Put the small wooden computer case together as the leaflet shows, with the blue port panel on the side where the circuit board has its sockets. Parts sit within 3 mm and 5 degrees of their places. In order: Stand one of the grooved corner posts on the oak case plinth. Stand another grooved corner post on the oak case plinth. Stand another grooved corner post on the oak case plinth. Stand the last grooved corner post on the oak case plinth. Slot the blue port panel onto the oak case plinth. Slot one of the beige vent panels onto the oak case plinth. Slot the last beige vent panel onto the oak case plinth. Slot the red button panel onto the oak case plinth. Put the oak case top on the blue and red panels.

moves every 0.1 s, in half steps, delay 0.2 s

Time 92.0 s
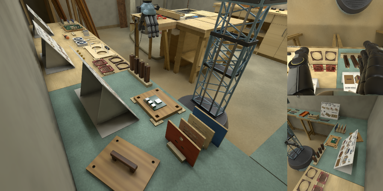C538 R507577535500600500552500415152t500408676i530590678m500590678r470590678e549401543

hold
B504500500
B515500500
B529500499
B543500499
B554500499
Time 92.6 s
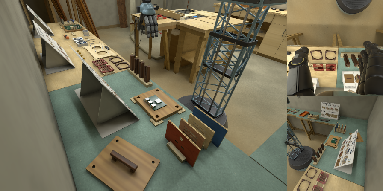C538 R504577533499600500552500415152t500408676i530590678m500590678r470590678e547401542

B561500499
B564500499
B563500499
B558500499
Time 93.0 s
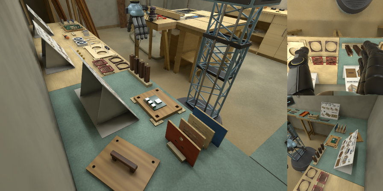C538 R484577522500600500552500415152t500408676i530590678m500590678r470590678e530401532

B549500499
B537500499
B523500499
hold
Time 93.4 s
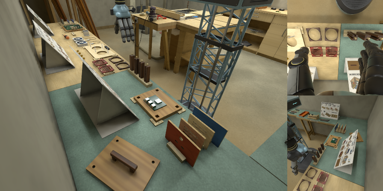C538 R465578510500600500552500415152t500408676i530590678m500590678r470590678e510401520

hold
hold
hold
hold
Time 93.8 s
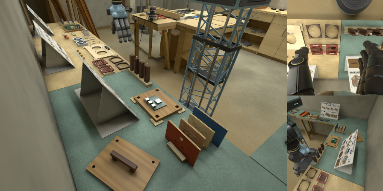C538 R462577509500600500552500414152t500408676i530590678m500590678r470590678e505401517

hold
hold
hold
hold
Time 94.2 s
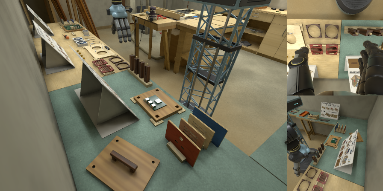C538 R462577509500600500552500414152t500408676i530590678m500590678r470590678e505401517

hold
R500498500e507502502
Re510504502
Re513504502
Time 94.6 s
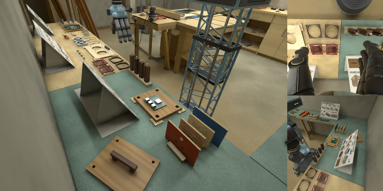C538 R462577509500600500552500414152t500408676i530590678m500590678r470590678e505401517

Re513504502
Re515506503
Re517506504
Re520508504
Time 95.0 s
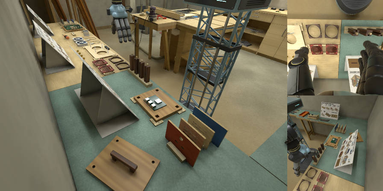C538 R462577509500600500552500414152t500408676i530590678m500590678r470590678e507402517

Re521510503
Re522510504
R500498500e524512506
Re527512506
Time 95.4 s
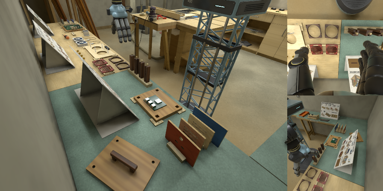C538 R462577509500600500552500414152t500408676i530590678m500590678r470590678e511404518

Re528514505
Re530516503
Re531518505
Re531520505
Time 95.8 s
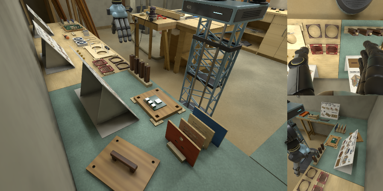C538 R462577509499600500552500414152t500408676i530590678m500590678r470590678e516406519

Re532520504
Re532520504
Re531522502
Re531522502
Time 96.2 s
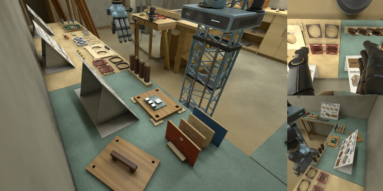C538 R462577509499600500552500414152t500408676i530590678m500590678r470590678e523410520

Re531522502
Re531524502
Re531524502
Re530526501
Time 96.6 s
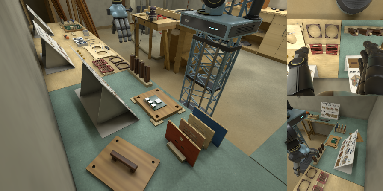C538 R462577509500600500552500414152t500408676i530590678m500590678r470590678e529415520

Re530526501
Re530526501
Re528526499
Re528526499
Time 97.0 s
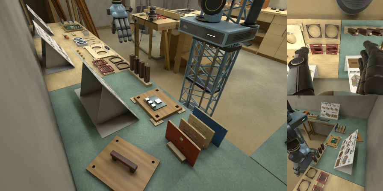C538 R462577509500600500552500414152t500408676i530590678m500590678r470590678e536420520

Re528528499
Re528530499
Re528530499
Re527530498
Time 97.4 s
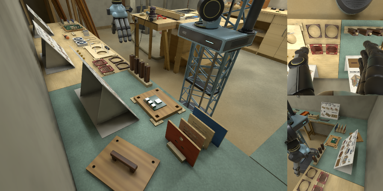C538 R462577509499600500552500414152t500408676i530590678m500590678r470590678e542425520

Re527530498
Re526532499
Re524530497
R501502502e519526497
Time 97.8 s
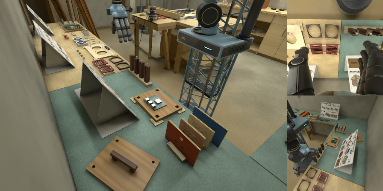C538 R462577509500600500552500414152t500408676i530590678m500590678r470590678e548431520

Re514522498
Re513520499
Re511518498
Re509516498
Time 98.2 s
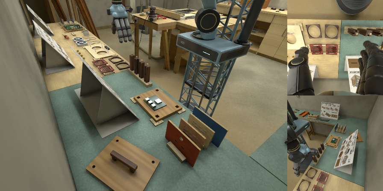C538 R462577509500600500552500414152t500408676i530590678m500590678r470590678e552436519

Re507514499
hold
R500502500e504508499
Re502506499
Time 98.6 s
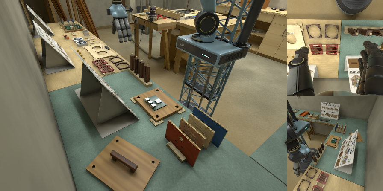C538 R462577509500600500552500414152t500408676i530590678m500590678r470590678e555440519

hold
hold
hold
R506502498500504500500t500501500i500499500m500499500r500499500
R512502495500510500500t500504500i500495500m500495500r500495500
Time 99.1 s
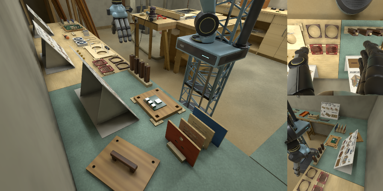C538 R462577509500600500552500414152t500408676i530590678m500590678r470590678e555441519

R516502491500516500500t500508500i500492500m500492500r500492500
R519502491500522500500t500510500i500491500m500491500r500491500
R521504490500524500500t500510499i500491499m500491499r500491499
R521504490500526500500t500509499i500490499m500490499r500490499
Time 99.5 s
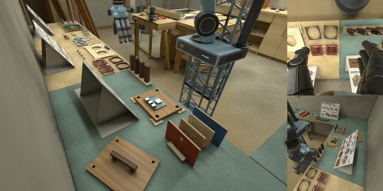C538 R464578508500600500546500411149t500412676i530585679m500585679r470585679e557440518

R518504490500526500500t500507500i500490500m500490500r500490500
R516502491500526500500t500506500i500490500m500490500r500490500
R518502493500524500500t500506500i500489500m500489500r500489500
R518502493500524500500t500507500i500489500m500489500r500489500
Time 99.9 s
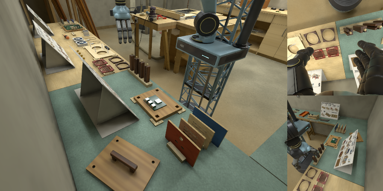C538 R468578506499600500529500404125t500424676i530572678m500572678r470572678e559439516

R515504493500526500500t500508499i500489500m500489500r500489500
R513504494499526498500t500509499i500489500m500489500r500489500
R515502493499526498500t500509500i500488500m500488500r500488500
R515502493500526500500t500509500i500488500m500488500r500488500
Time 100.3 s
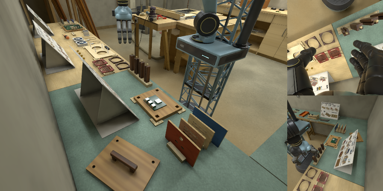C538 R471579504499600500511500401104t500431676i530559678m500559678r470559678e562438515

R515502493500526500500t500510500i500488500m500488500r500488500
R512504492500526500500t500511500i500489500m500489500r500489500
R512504492500524500500t500510500i500495500m500495500r500495500
R512504492500524500500t500510500i500495500m500495500r500495500
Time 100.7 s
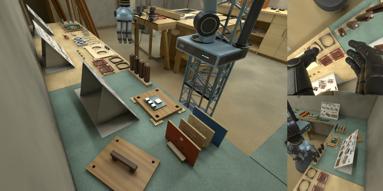C538 R474580503500600500492500400080t500441676i530544678m500544678r470544678e564438514

R513502494500526500500t500511500i500495500m500495500r500495500
R513502494500526500500t500512500i500496500m500496500r500496500
R515504493500526500500t500502500i500498500m500498500r500498500
R515504493500526500500t500509498i500494499m500494499r500494499
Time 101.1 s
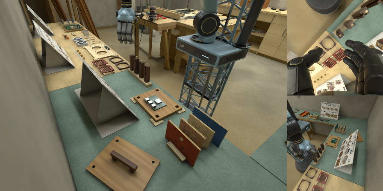C538 R477580501499600500474500403060t500453676i530537678m500537678r470537678e565437513

R513504494500526500500t500502500i500499500m500499500r500499500
R510504494500526500500t500502500
R510506494500526500500t500509498i500497499m500497499r500497499
R513508494499524498500t500502500i500502500m500502500r500502500
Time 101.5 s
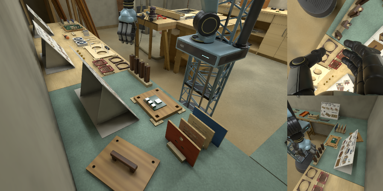C538 R480581500499600500457500410048t500461675i530532678m500532678r470532678e567437512

R515508495499524498500
R515508495500526500500t500498501i500503501m500503501r500503501
R513510494500526500500
R513514494500526500500
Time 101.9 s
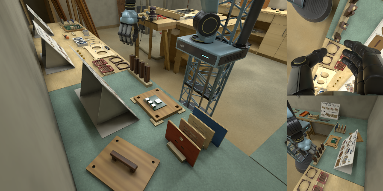C538 R482582498500600500441500419046t500464675i530533678m500533678r470533678e568437511

R512518495500526500500
R510518496500526500500
R509518495500522500500
R507518496500520500500
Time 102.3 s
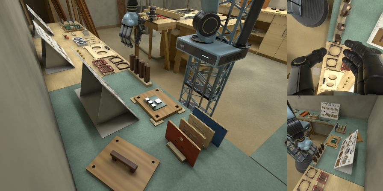C538 R485585497500600500427500432048t500463676i530535678m500535678r470535678e568437510

R506516498500516500500
R507512499500512500500
hold
hold
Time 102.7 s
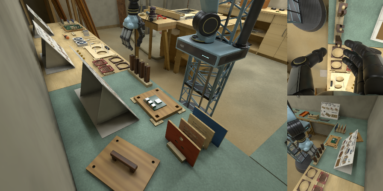C538 R486589496500600500418500443048t500463676i530535678m500535678r470535678e566437509

hold
hold
R495506497t500501500i500498500m500498500r500498500
R490514495498500501500t500504500i500495500m500495500r500495500
R486524493497500503500i500495500m500495500r500495500
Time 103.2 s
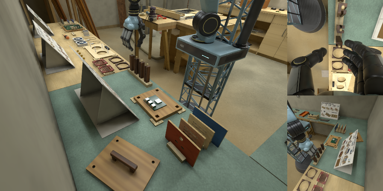C538 R487590496500600500416500445048t500463676i530535678m500535678r470535678e566437509

R485530492497500505500t500504500i500496500m500496500r500496500
R488536492497500505500
R492540494497498505500t500509498i500495499m500495499r500495499
R496542498t500502500i500499500m500499500r500499500
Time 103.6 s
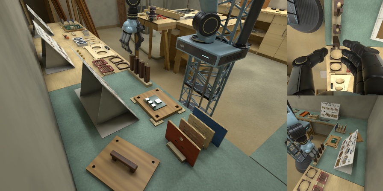C538 R484595495497600499416497445039t500467676i530530678m500530678r470530678e561439509

R498542501t500505499i500497499m500497499r500497499
R503540503t500498501i500501500m500501500r500501500
R503534500
R503526500
